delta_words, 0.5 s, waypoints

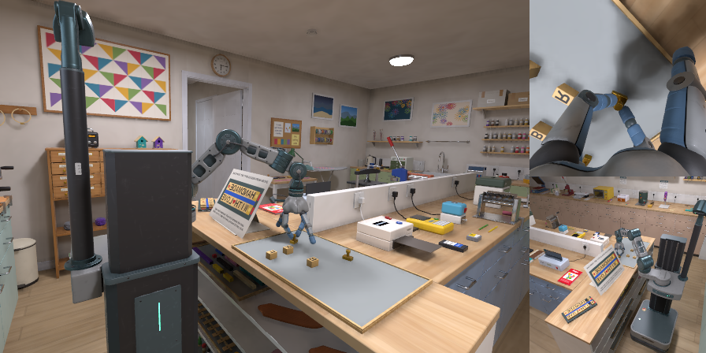R 131 366 1041, 0 100 0, 85 0 53, 12, tips 0 -14 158, 113 0 147, 0 16 158, -112 0 147. Base. Camera 417, 0 13 99, 100 -3 0

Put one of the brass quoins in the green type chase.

R left 11 up 58 near 8 ccw 10 close 12t500504498i499500500m500493497r500500500
